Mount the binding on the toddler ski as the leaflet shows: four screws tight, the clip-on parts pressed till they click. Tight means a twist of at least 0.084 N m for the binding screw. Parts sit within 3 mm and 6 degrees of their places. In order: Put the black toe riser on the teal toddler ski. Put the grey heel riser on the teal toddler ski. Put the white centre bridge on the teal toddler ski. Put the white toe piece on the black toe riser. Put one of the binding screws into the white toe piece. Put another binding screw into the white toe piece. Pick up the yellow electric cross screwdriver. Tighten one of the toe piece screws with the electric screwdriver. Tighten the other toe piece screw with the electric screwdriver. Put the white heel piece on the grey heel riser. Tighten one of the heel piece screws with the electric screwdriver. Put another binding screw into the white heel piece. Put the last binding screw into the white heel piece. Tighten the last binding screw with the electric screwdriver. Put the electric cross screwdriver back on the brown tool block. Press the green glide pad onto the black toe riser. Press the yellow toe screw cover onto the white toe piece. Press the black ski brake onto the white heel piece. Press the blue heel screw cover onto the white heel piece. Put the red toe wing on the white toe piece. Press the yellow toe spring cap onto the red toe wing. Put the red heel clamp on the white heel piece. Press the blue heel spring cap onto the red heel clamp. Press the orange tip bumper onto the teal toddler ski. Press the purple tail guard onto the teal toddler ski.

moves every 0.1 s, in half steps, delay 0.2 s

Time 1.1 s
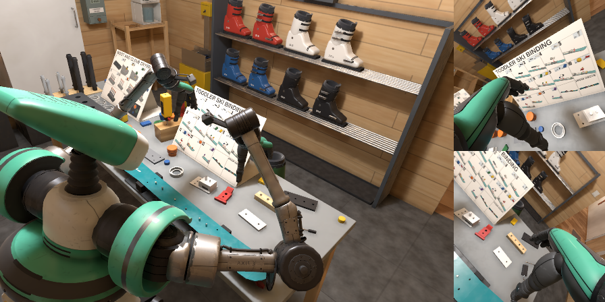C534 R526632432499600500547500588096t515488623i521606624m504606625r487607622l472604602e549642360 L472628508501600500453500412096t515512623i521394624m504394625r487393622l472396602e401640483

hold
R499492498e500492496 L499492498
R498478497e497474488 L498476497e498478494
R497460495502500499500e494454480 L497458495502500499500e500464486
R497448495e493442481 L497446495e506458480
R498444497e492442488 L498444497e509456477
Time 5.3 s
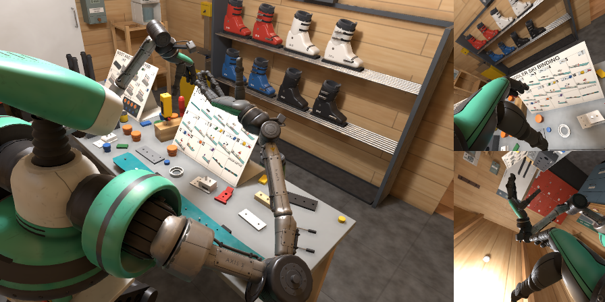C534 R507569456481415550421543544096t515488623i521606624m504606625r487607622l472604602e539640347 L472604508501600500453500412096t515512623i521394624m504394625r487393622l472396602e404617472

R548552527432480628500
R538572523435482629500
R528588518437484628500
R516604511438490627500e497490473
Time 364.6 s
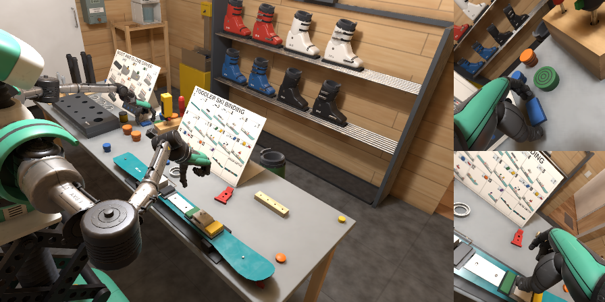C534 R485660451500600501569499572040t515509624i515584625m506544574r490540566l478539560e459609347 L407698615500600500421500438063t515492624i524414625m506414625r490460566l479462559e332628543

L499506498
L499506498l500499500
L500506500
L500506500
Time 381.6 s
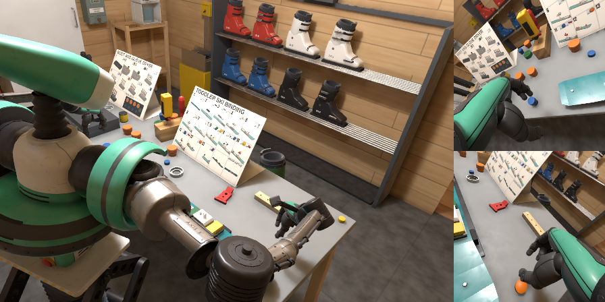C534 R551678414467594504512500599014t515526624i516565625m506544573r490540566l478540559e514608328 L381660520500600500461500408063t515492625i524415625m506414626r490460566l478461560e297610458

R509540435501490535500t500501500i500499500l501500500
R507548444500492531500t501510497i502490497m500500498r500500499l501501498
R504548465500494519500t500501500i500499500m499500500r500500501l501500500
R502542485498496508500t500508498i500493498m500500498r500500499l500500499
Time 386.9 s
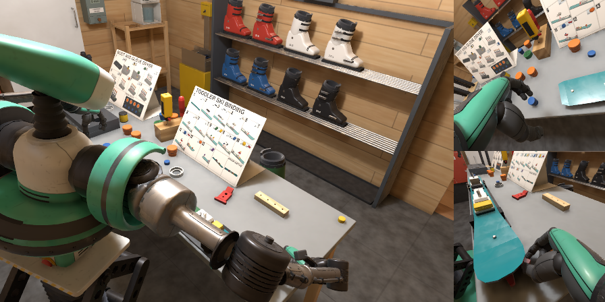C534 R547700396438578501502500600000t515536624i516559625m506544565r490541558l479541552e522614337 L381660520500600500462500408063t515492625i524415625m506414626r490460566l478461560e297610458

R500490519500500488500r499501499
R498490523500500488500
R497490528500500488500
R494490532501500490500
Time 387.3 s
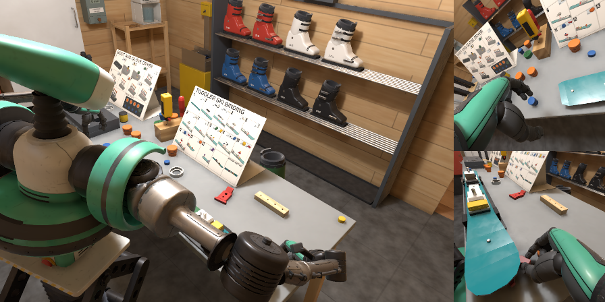C534 R548698400444583501502500600001t515536624i516559625m506545564r490542557l478541552e521614336 L381660520500600500462500408063t515492625i524415625m506414626r490460566l478461560e297610458

R492492536500502493500
R491496541
R493498545
R496498545
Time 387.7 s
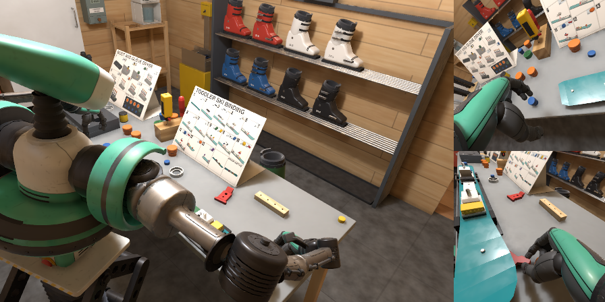C534 R548697406450587501502500600001t515536624i516559625m506545564r490542557l478541552e521613335 L381660520500600500462500408063t515492625i524415625m506414626r490460566l478461560e297610458

R499500543501500502500
R501504539500500504500
R505508527501500509500
R509508518500500512500
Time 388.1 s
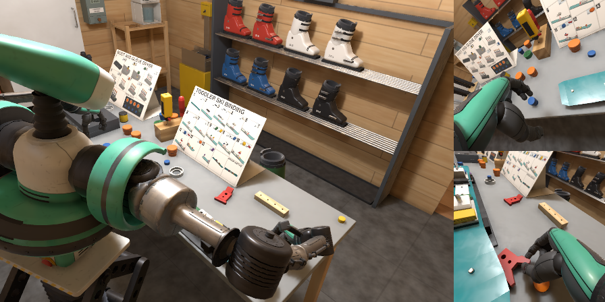C534 R547697415450587501502500600001t515536624i516559625m506545564r490542557l478541552e524613339 L381660520500600500462500408063t515492625i524415625m506414626r490460566l478461560e297610458

R513510513500500512500
R513510513500500512500
R513508513500500512500
R510508512500500512500
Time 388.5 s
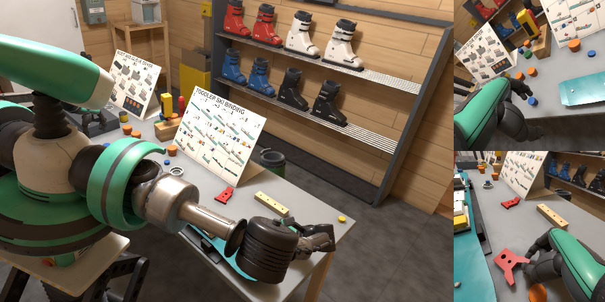C534 R548698420444583501502500600001t515536624i516559625m506545564r490542557l478541552e528614347 L381660520500600500462500408063t515492625i524415625m506414626r490460566l478461560e297610458

R506508510501500509500
R504504507
Rt502506498
hold
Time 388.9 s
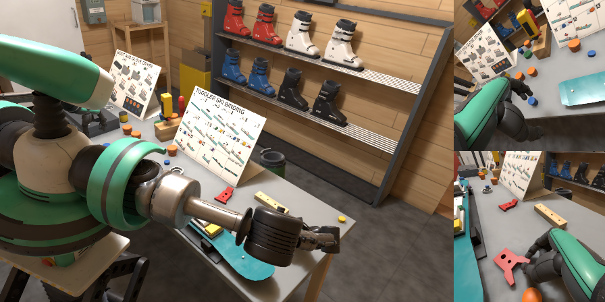C534 R550700423437578501502500600001t515536624i516559625m506545564r490542557l478541552e532614355 L381660520500600500462500408063t515492625i524415625m506414626r490460566l478461560e297610458

hold
R500500500t500503499i500497499
Rt499500500i500500501
Rt500499500i500501500
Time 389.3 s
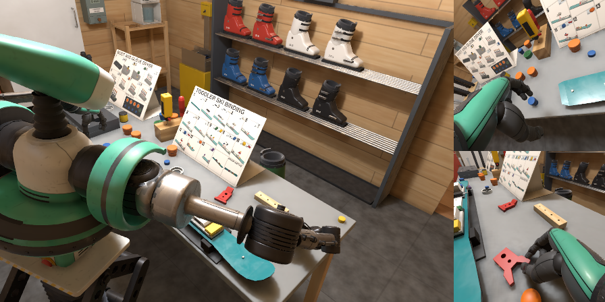C534 R550700423437578502502500600001t516536624i516559625m506545564r490542557l478541552e532614355 L381660520500600500462500408063t515492625i524415625m506414626r490460566l478461560e297610458

Rt500498500i500501500
Rt500498500i500502499
Rt500497500i500503500
Rt500496500i500503500m500500502r500499501l500499501
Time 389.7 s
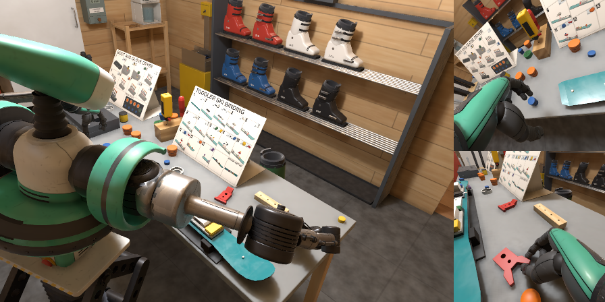C534 R550700423437578502502500600003t515534624i516560625m506545564r490542557l478541552e532614356 L381660520500600500462500408063t515492625i524415625m506414626r490460566l478461560e297610458

Rt500496500m500498504r500500503l501498503
Ri499502500m500499503r500499504l501498503
Rt500498500m500498505l501499505
R502490499t500498500i499502500m500498504r501498504e495504492
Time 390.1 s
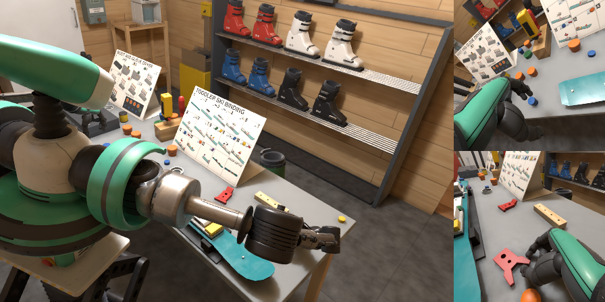C534 R550700423437578502502500600009t515530624i516563625m506544566r490541558l478540553e532614356 L381660520500600500462500408063t515492625i524415625m506414626r490460566l478461560e297610458

R504474500m500499504l500500503e490506480
R501468497500502496500t500497500i500503500r500499503l500500502e480512461
R492470498499508487500m500501502l500500502
R483476496498514478500t500496500i500503500r500500502
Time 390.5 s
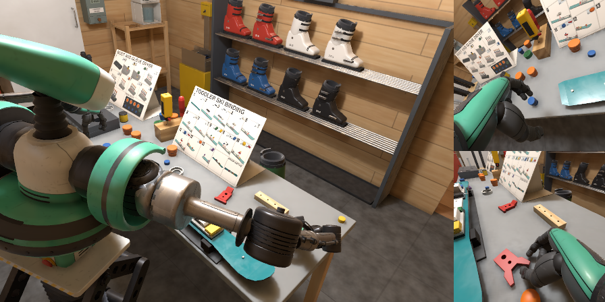C534 R551698423437578501502500600011t515528624i515566625m506542571r490540563l479539558e531615354 L381660520499600500462500408063t515492625i524415625m506414626r490460566l478461560e297610458

R480480494498516471500m500501502r500501501
R479480497497516469500t500495500i500504500r500501501
R477482498497516469500
R477484498495516470500t500496500i500504500m500501501
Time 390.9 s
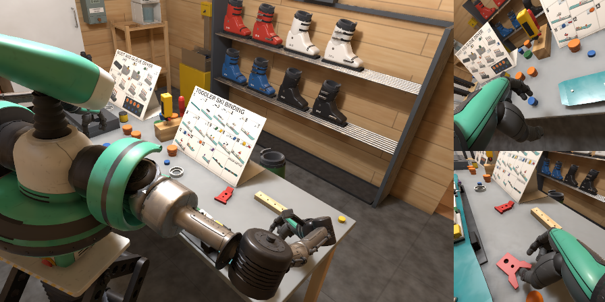C534 R548693422449586505510500599017t515524624i515569625m507543573r490540565l479539560e523617339 L381660520500600500462500408063t515492625i524415625m506414626r490460566l478461560e297610458

R476484496493516471500
R476484496492516469500t500496500i500504500
R476486499492516469500e475466476
R476486499492516472500t500496500i500504500
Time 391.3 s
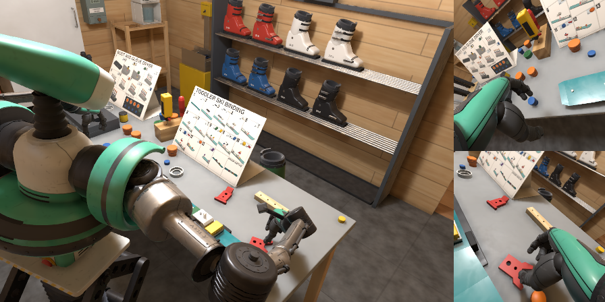C534 R545690422470595506522501598024t515520624i515574625m507544574r490540566l479539560e515614329 L381660520499600500462500408063t515492625i524415625m506414626r490460566l478461560e297610458

R477488501491514475500
R481490500493510478500t500497500i500502500
R487494501495508484500
R494496499496506490500
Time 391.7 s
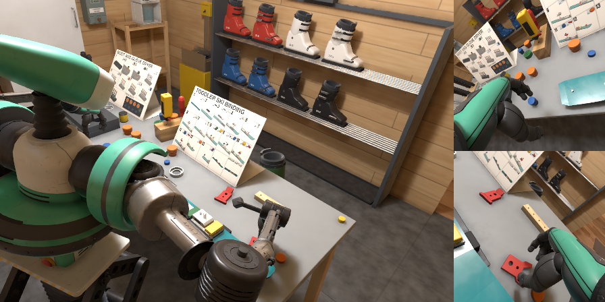C534 R541688421492600502533501594030t515516624i515578625m507544574r490540566l479539560e511606325 L381660520499600500462500408063t515492625i524415625m506414626r490460566l478461560e297610458

hold
hold
hold
Rt500499501i500502501m500500501
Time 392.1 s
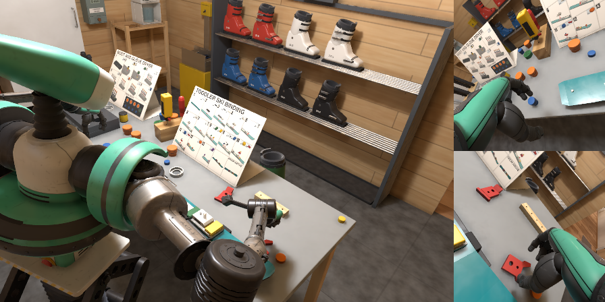C534 R539687421500600500537500593032t515514624i515579625m507544574r490540566l479539560e510606324 L381660520500600500462500408063t515492625i524415625m506414626r490460566l478461560e297610458

Rt500494501i502509501m499500511
Rt500485501i504516501m498514534
Rt501478499i507522499m499537546
Rt501480498i506515499m501557536
Ri505509498m502548516
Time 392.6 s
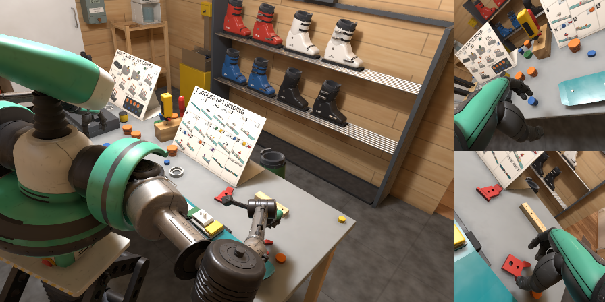C534 R539687421500600500537500593044t514508625i517588626m505545590r490540566l479539560e510606324 L381660520500600500462500408063t515492625i524415625m506414626r490460566l478461560e297610458

Rm501527502
Rm500510499
hold
R500496500t500505501i500492501m500494500
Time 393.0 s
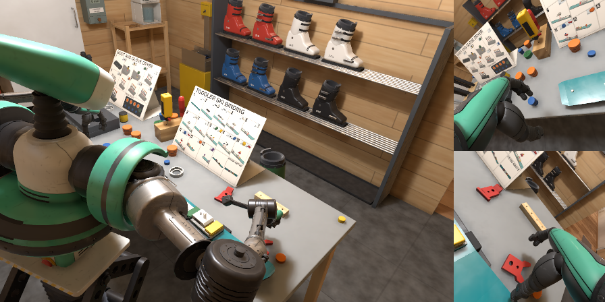C534 R539687421500600500537500593096t515488623i524605625m506603626r490540566l479539560e510606324 L381660520500600500462500408063t515492625i524415625m506414626r490460566l478461560e297610458

R498490501t500511501i500486501m500488500
R498504501t500514501i500487500m500488500
R500532500t500513500i500489500m500488500
R500548500t499512500i500488500m500488500
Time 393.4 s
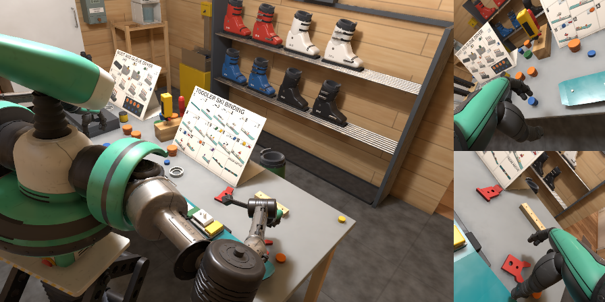C534 R539686421500600500537500593090t515493624i524597626m506599625r490540566l479539560e509605324 L381660520500600500462500408063t515492625i524415625m506414626r490460566l478461560e297610458

R500542500t499513500i500488500m500488500
R500524500t500502500i499500500m500496500
Rt501506500i500499500m500498500r500500499l500500499
R498502501t500501500i500497500m500498500r500500501l501500500
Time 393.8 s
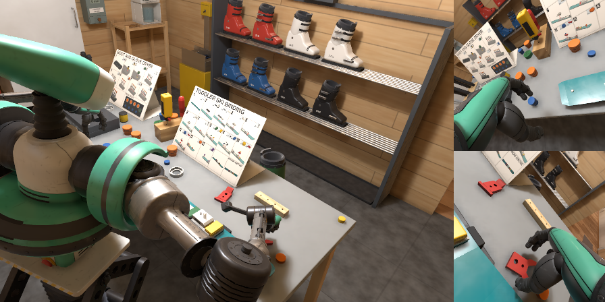C534 R539694421500600500537501593058t515510624i524581625m506584625r490540566l479539560e512607326 L381660520500600500462500408063t515492625i524415625m506414626r490460566l478461560e297610458

Rt500504500i500495500m500495500r500500501
R500500500t500501500i500499500m500499500
Rt500509499i500497499m500496499r500500498l500500499
R502502499t500501500i500499500m500499500r500500499l499500500
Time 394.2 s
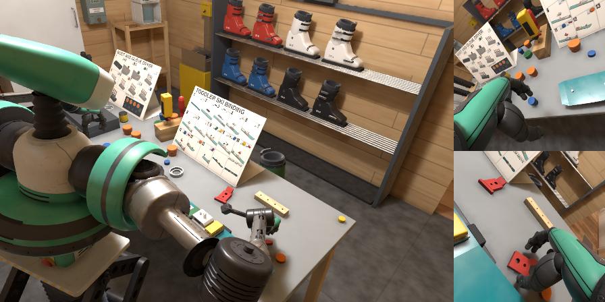C534 R539695422500600500537500593051t515514624i524578626m506580625r490540566l479539560e513607326 L381660520500600500462500408063t515492625i524415625m506414626r490460566l478461560e297610458

R502506499500502500500t500507499i500495499m500495499r500500499l500500499
R502510499502504499500t500498500i500501500m500500501r500500501l500500501
R503510501
R502510499500502500500
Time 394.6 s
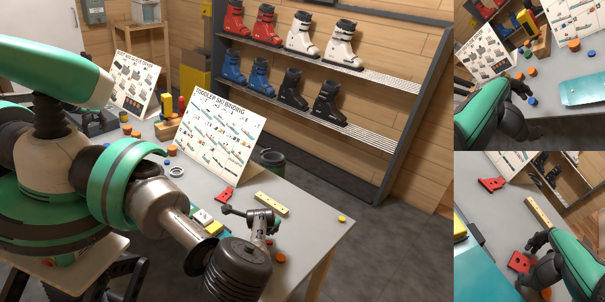C534 R539696421500600500537500593043t515518624i524576625m506577625r490540565l479539559e513607326 L381660520500600500462500408063t515492625i524415625m506414626r490460566l478461560e297610458

R500510500
R500512500
R500512500
R500510500
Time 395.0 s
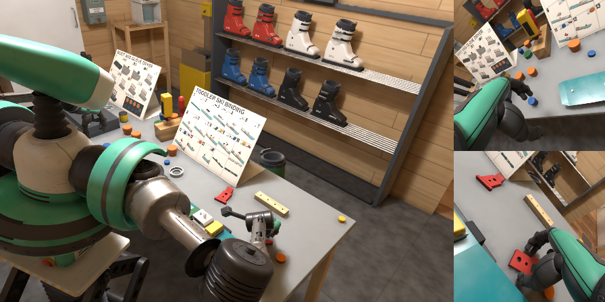C534 R540698421500600500539500592046t515517624i524577625m506577626r490540566l479539560e513608327 L381660520500600500462500408063t515492625i524415625m506414626r490460566l478461560e297610458

R500506500
R500506500
R500506500
R500506500
